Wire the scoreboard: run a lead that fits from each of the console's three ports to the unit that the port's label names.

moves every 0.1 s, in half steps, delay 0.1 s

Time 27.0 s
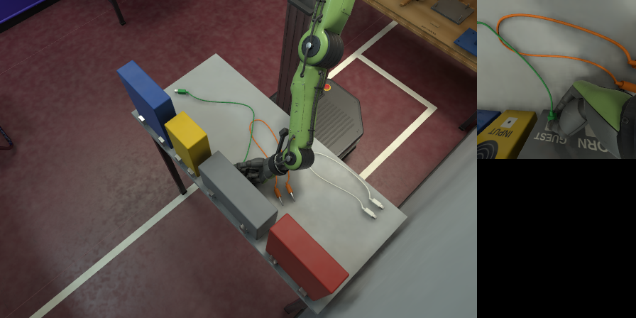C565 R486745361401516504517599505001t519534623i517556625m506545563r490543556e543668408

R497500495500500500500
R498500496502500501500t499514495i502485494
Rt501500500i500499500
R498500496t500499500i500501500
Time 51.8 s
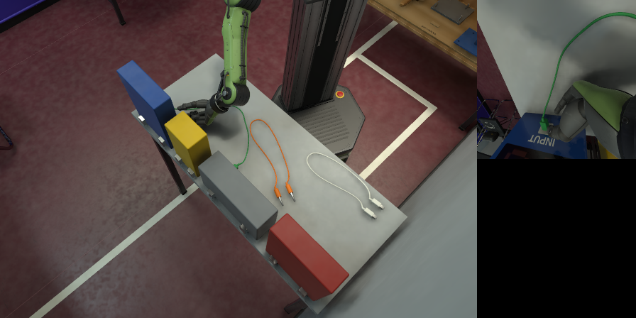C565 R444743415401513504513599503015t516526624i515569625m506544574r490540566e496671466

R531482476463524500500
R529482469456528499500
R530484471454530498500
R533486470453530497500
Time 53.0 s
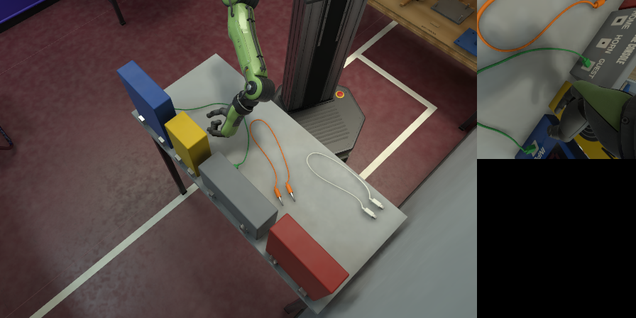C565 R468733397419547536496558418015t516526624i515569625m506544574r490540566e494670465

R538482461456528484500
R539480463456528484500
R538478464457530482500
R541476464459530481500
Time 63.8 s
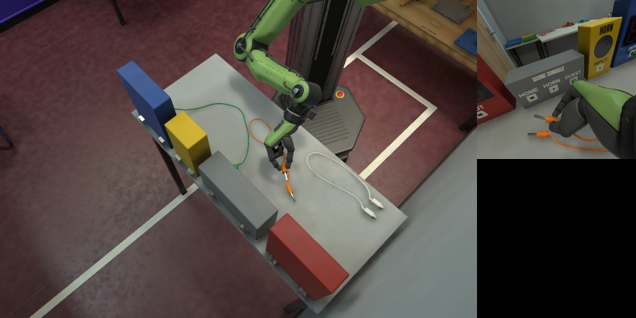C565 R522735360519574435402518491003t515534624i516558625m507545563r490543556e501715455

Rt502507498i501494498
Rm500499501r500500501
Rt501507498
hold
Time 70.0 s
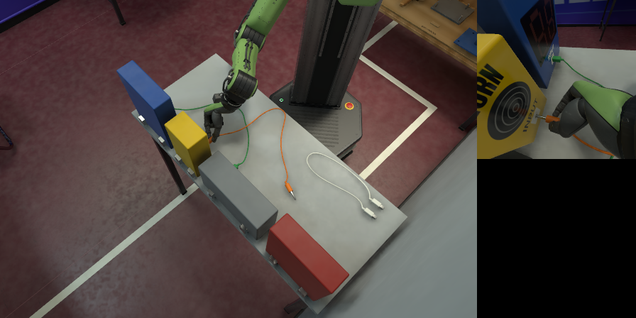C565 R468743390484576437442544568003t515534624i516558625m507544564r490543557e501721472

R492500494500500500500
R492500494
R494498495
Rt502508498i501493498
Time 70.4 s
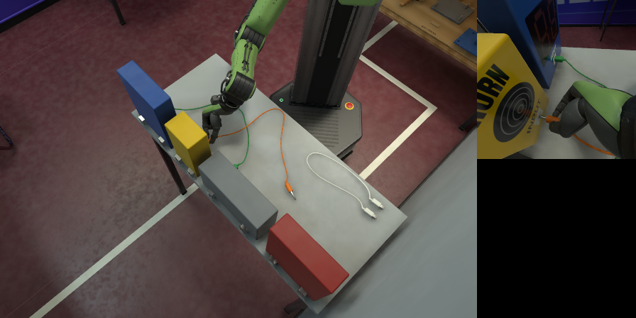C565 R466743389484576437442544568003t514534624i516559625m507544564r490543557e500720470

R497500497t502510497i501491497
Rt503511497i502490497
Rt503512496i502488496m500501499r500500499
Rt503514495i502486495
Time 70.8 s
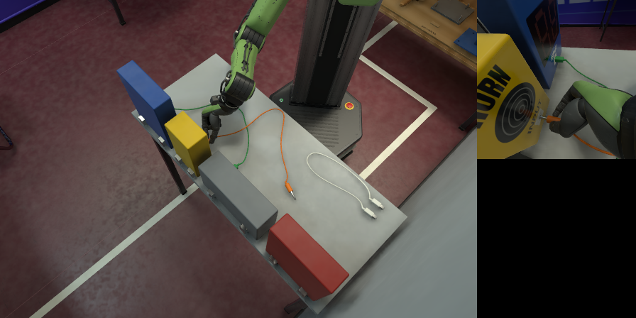C565 R466743389484576437442544568002t514535624i516559626m507544564r490543557e500720470

R498500499t502507498i501493498
R500500500t500499500i501500500m500499501r500500501
R503500503t500498500i500502500
R505500504t500497500i500503500
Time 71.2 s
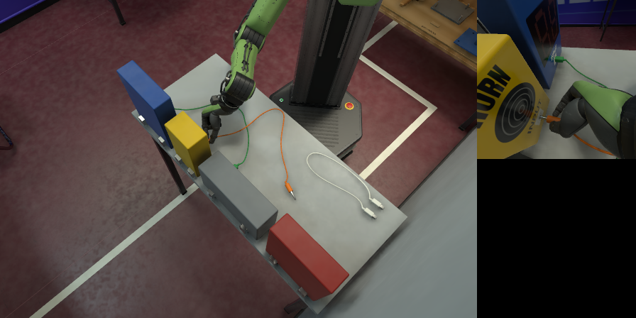C565 R466743389484576437442544568003t514534624i516560626m507545563r490543556e500720470

R508500506t500496500i499503500
R515498510i499503500
R518498513i499503500m500498503r500498504
R520500514498500499500m500499507r500499505
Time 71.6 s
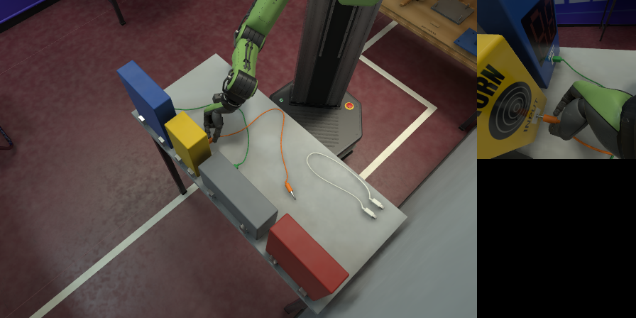C565 R468743390484576437442544568009t514530624i515563626m507544564r490543557e501721471

R515500510t501504501i501494500m499500510r500498508
R506502502i501494500
Ri501493500
R500500497t500505500i500494500
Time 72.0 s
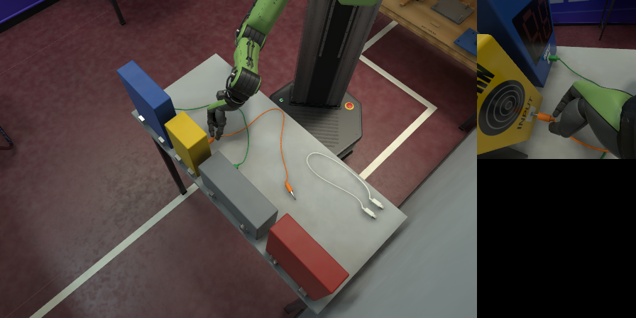C565 R470743392484576436442545568003t515533625i516559626m506543574r490540565e501722474

R498500496t500505500i500494500
R494500495t500506500i501494499
R492500494t500505500i500498499
R491500492t500503499i500498499
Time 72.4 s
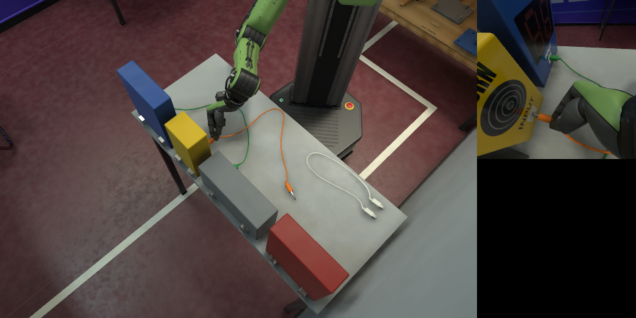C565 R470743391484576437442545568000t514537625i516555626m506544574r490540566e501722473

R489500491500500500500t502508497i502489497m500500499r500500499
R489500488t502508497i502487496m500500497r500500498
R489500488500500500500r500500497
R489500488m500500497
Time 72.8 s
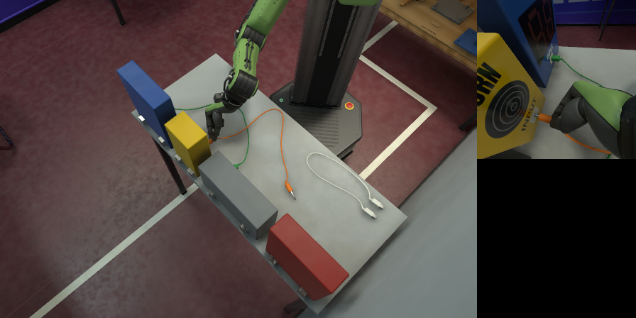C565 R468743390484576437442544568000t515539624i516554626m506544573r490540564e501721472

R486500486m500500497r500501498
R484502484
R483502483
R481500482
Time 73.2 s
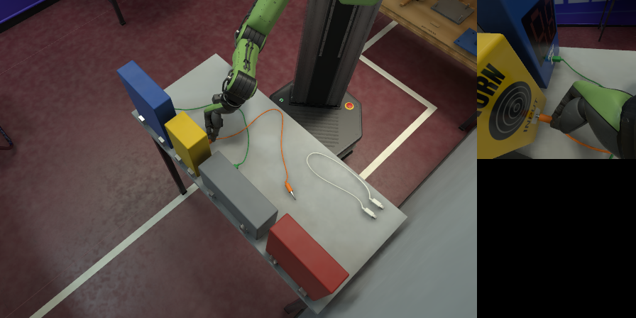C565 R467743390484577438442544569000t514539624i516554626m506544569r490541562e501721470

R481502482
R484502481
R487502484
R488502487
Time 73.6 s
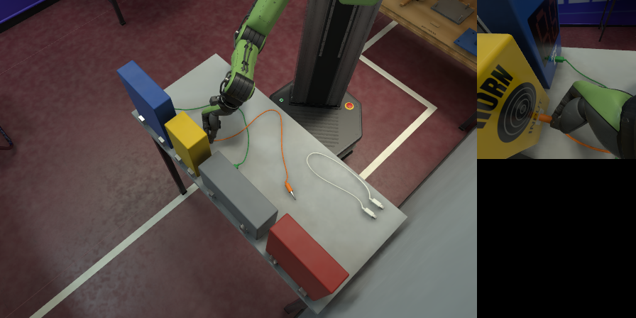C565 R466743388484577438442544569000t514539624i516554626m506544569r490541562e500720469

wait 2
R494502492
R498504496i502490497r500500499
R498504496t501502499i501495498m500500501r500499500
Rt500493500i499506500m500500503r500499503
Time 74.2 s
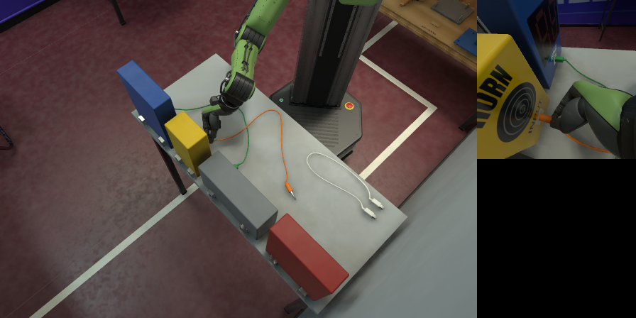C565 R466743388484576438442544569000t515539624i516554626m506544569r490541562e500720469

Rt500487500i499514499m500500505r500499504
Rt500486500i499515499m500500502r500500504
Rt500491500i499513499m500500502r500500502
Rt500497500i499505500
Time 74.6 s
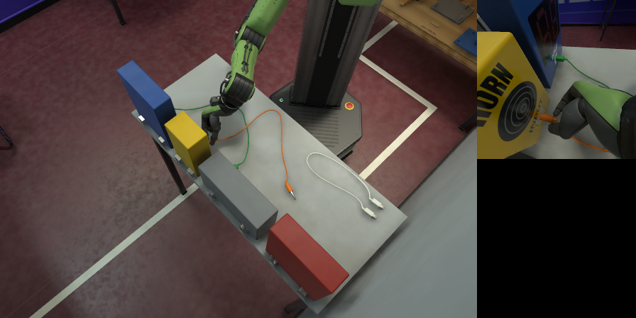C565 R466744388484576437442544568011t515528624i516565625m506544573r490540565e500720469

Ri499500500
R500496503
R504488511502500501500i500498500
R509476521500502503500
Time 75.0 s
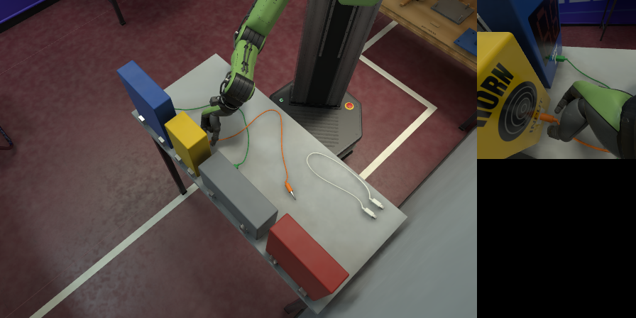C565 R466743388484576437442544568016t515525624i515569625m506544574r490540566e500720469

R511466527499500504500
R510460529496500507500
R510460529496500507500
R511462527496500507500
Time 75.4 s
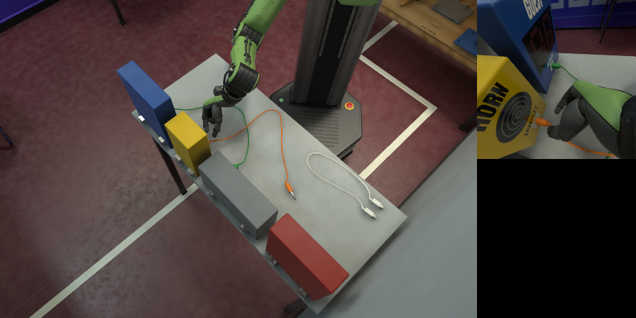C565 R468735394480574436440543568016t515525624i515569625m506543574r490540566e498720474

R509478518
hold
R500500500
R498500499
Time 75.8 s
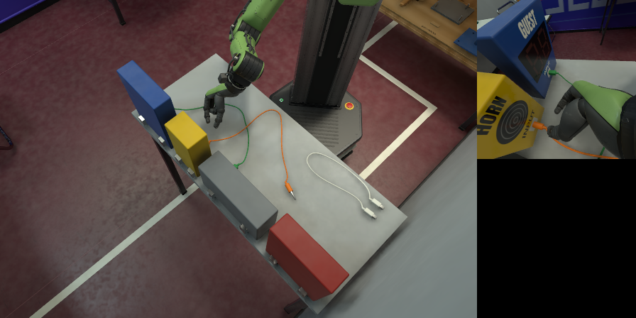C565 R469731397478573435439542567016t515525624i515569625m506543574r490540566e497720476

hold
hold
B500500503
B500500513
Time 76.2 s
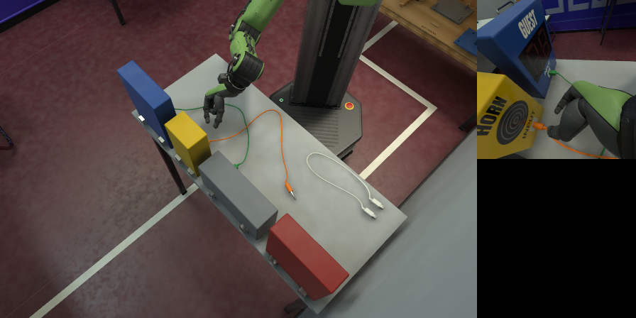C565 R469731397478573435439542568016t515525624i515569625m506543574r490540566e497720476

B500500528
R501500498500498500500 B500500544
R503500497 B500500556
B500500565
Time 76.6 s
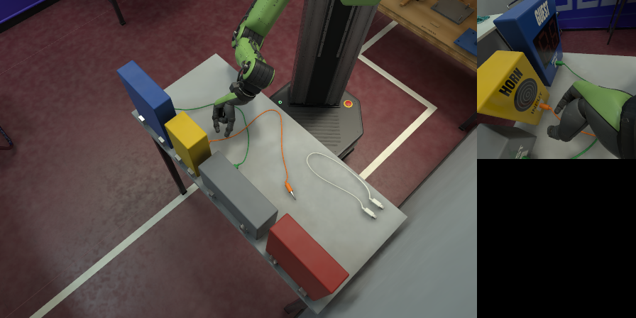C565 R480732386485573433433542561016t515525624i515569625m506543574r490540566e499720470

B500500570
B500500573
B500500573
R503498500 B500500569
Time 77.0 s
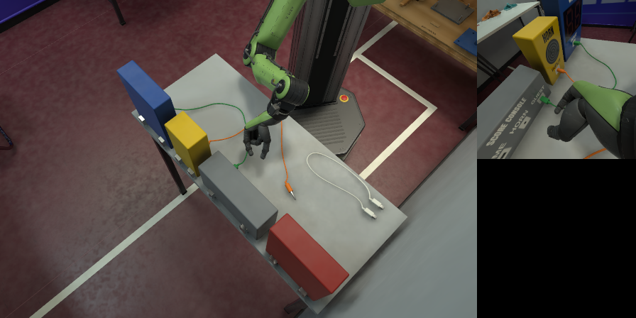C565 R507732366499573432421542546016t515525624i515569625m506543574r490540566e508720452

B500500562
R500500500 B500500552
R499500502 B500500540
B500500525
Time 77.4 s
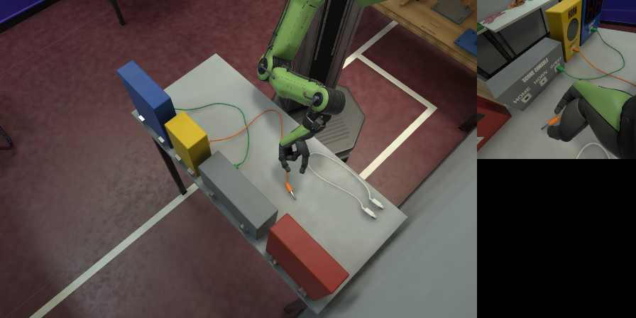C565 R533731354511573433415542531016t515525624i515569625m506543574r490540566e519720438

R499500502 B500500510
hold
R499500502500500500500
hold
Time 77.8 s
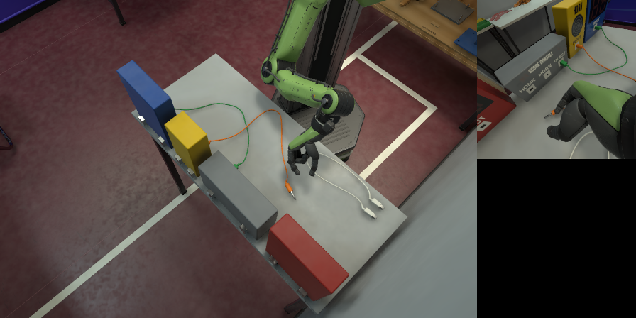C565 R537731353513573433414542529016t515525624i515569625m506543574r490540566e522720435

hold
R500500500
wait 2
R488508511502492507500
R475518523506482515500
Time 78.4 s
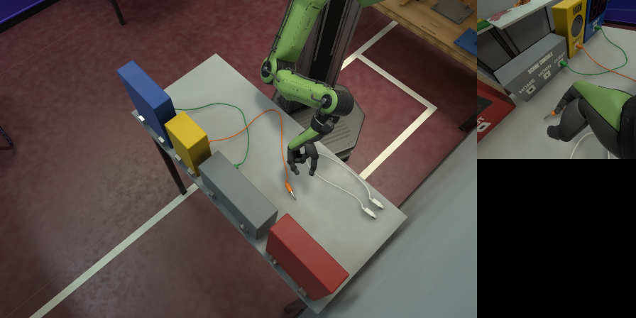C565 R537732353513573433414542529016t515525624i515569625m506543574r490540566e522720435

R462524526505474522500
R459526520502468525500
R459524515502464528500
R463520513504464527500
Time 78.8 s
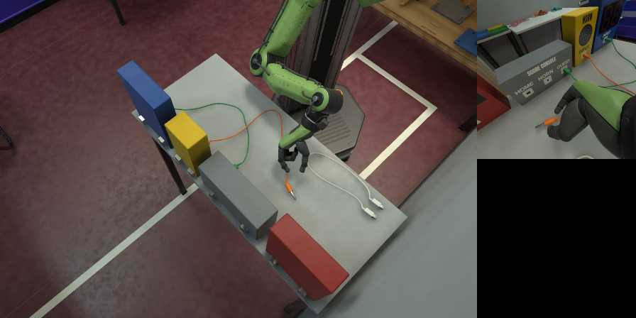C565 R530736357513577437405527514016t515525624i515569625m506543574r490540566e512718444

R467516514504464527500
R471514512504462527500
R475512511505462525500
R478510510505464525500
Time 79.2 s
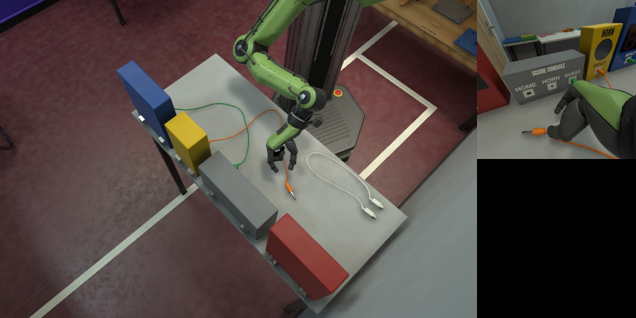C565 R522740360514581443401507487016t515525624i515569625m506543574r490540566e499712452

R484508507504472519500
R490504505502480513500
R496502502502490507500
R499500502500496503500
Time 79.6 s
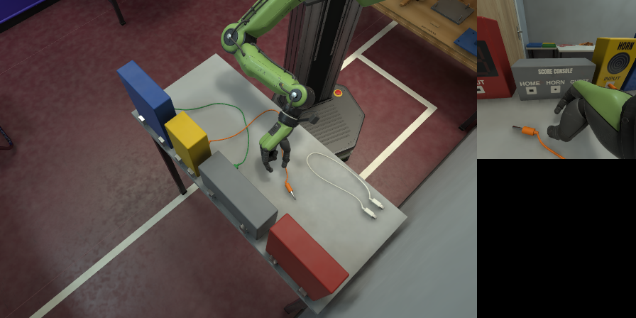C565 R518742362513585449406494466016t515525624i515569625m506543574r490540566e491704455

hold
hold
hold
hold
R508502488501500498500
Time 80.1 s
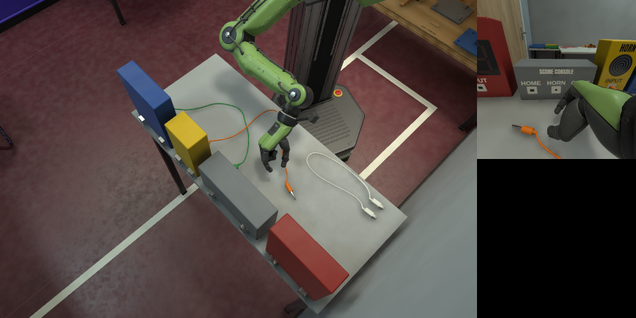C565 R518742362513585449407493464016t515525624i515569625m506543574r490540566e490704456

R517504477503498497500
R526508467504496495500
R531512461504496495500
R531518463505494494500
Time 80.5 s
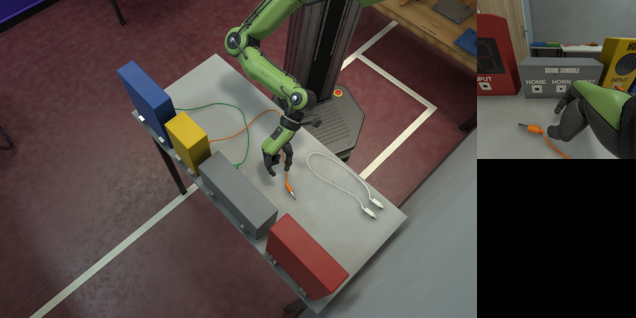C565 R521743358515586451407495463016t515525624i515569625m506543574r490540566e496709453

R526522469504494495500
R515526479501496496500
R507526485501496496500
R502524491
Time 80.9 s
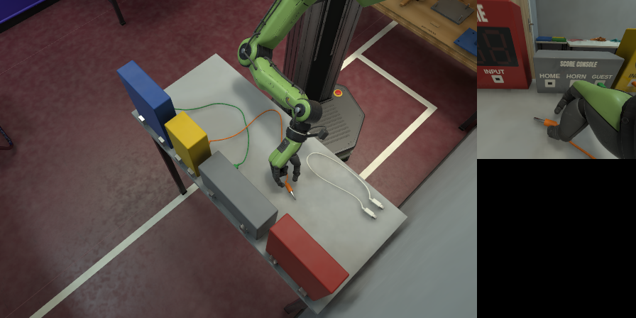C565 R527748351521586454409500459016t515525624i515569625m506543574r490540566e505716450

R502520494501498498500
R500516497
R500508500
hold
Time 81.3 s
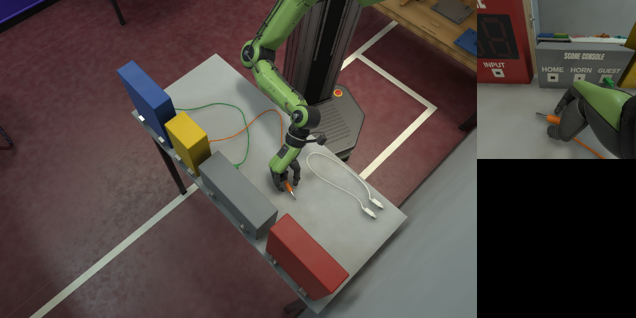C565 R527753350523586455409502458016t515525624i515569625m506543574r490540566e507717450

R500502500500500500500
Rt500504500i500496500
R500502500
Rt500504500
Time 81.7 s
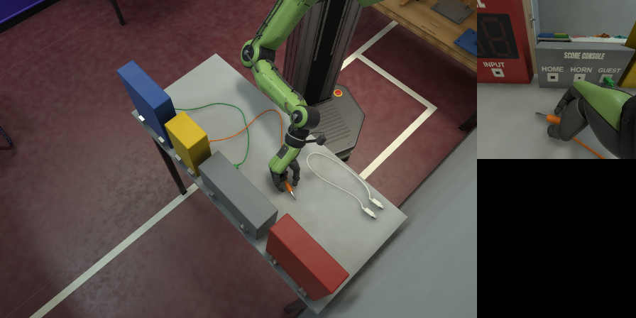C565 R527753350523586455409502458013t515527624i515567625m506543574r490540566e507717450

Rt500504500i500496500
Ri500496500
Rt500503500i500495500
Rt500504500i500495500
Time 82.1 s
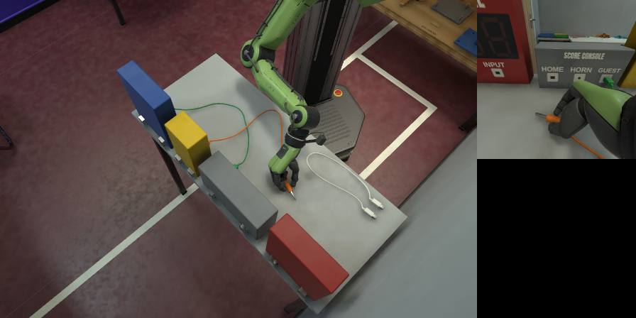C565 R527753350523586455409502458007t515532624i516564626m506544574r490540566e507717450

Ri500495500
Rt500504500i501494500
Rt500502500i500496499
Rt500508497i501491496m500500498r500500498
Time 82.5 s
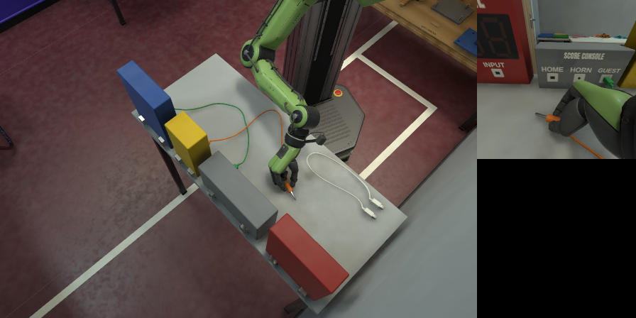C565 R527753350523586455409502458003t515534625i516561626m506544574r490540566e507717450

Rt501514495i502486494m500500497r500500497
Rt502515494i503485494m500500497r500500497
Rt501515495m500500497r500500497
Rt501512496i502488496m500500497r500500497
